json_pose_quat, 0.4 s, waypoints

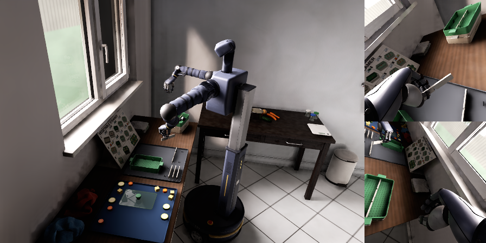R 681 -165 289, 0 0 -100, 22 98 0, 14, tips 15 32 125, 21 61 125, 4 61 126, -12 62 122, -28 63 109. L 328 291 144, 3 -2 -100, -97 24 -3, 0, tips 16 -42 122, 23 -56 125, 6 -56 124, -10 -43 57, -21 -39 53. Base. Camera -734 1555 1119, 53 -72 -45, -79 -61 5
{"right": {"position": [0.681, -0.165, 0.289], "rotation": [0.000, -0.111, -0.994, 0.000], "gripper": 0.014, "thumb": [0.015, 0.032, 0.125], "index": [0.021, 0.061, 0.125], "middle": [0.004, 0.061, 0.126], "ring": [-0.012, 0.062, 0.122], "little": [-0.028, 0.063, 0.109]}, "left": {"position": [0.328, 0.291, 0.144], "rotation": [0.005, -0.616, 0.788, -0.014], "gripper": 0.000, "thumb": [0.016, -0.042, 0.122], "index": [0.023, -0.056, 0.125], "middle": [0.006, -0.056, 0.124], "ring": [-0.010, -0.043, 0.057], "little": [-0.021, -0.039, 0.053]}, "base": [0.000, 0.000, 0.000]}

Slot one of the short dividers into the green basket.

{"right": {"position": [0.681, -0.166, 0.289], "gripper": 0.013, "thumb": [0.015, 0.033, 0.124], "ring": [-0.012, 0.061, 0.122]}, "left": {"position": [0.403, 0.158, 0.148], "rotation": [0.007, -0.442, 0.897, -0.023], "thumb": [0.017, -0.054, 0.117], "index": [0.022, -0.049, 0.122], "middle": [0.005, -0.050, 0.121], "ring": [-0.011, -0.042, 0.056], "little": [-0.020, -0.039, 0.054]}}
